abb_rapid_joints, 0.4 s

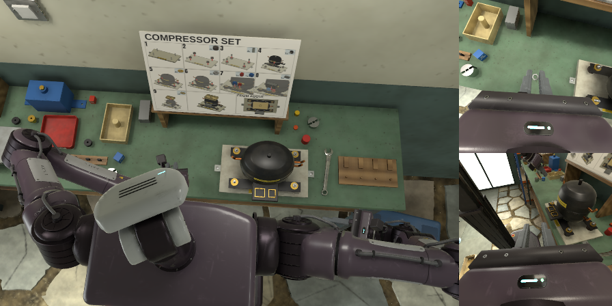R joints 22 110 -97 107 6 67 -157, 175 -368 190, 19 90 -40, 98 -21 0, 24. L joints 62 39 -126 128 19 -89 -76, 346 96 126, 65 9 -76, 14 -99 0, 14. Torso joints 882. Base. Camera -10 -103 1339, 32 2 -95, 5 -100 0
T_ROB_R: MoveAbsJ [21.5,110.1,-97.4,106.9,6.2,66.9,-157.4], vmax, fine, tool0;
T_ROB_R: g_MoveTo 24.0;
T_ROB_L: MoveAbsJ [61.9,39.3,-125.7,128.1,19.1,-88.7,-76.2], vmax, fine, tool0;
T_ROB_L: g_MoveTo 13.6;
Set_torso [882.1];
Set_base [0.0,0.0,0.0];

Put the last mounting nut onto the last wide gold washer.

T_ROB_R: MoveAbsJ [21.5,110.3,-97.3,107.1,6.1,66.9,-157.4], vmax, fine, tool0;
T_ROB_L: MoveAbsJ [54.4,23.5,-121.0,118.7,22.5,-95.3,-79.7], vmax, fine, tool0;
T_ROB_L: g_MoveTo 10.9;
Set_base [-0.1,-0.2,0.0];
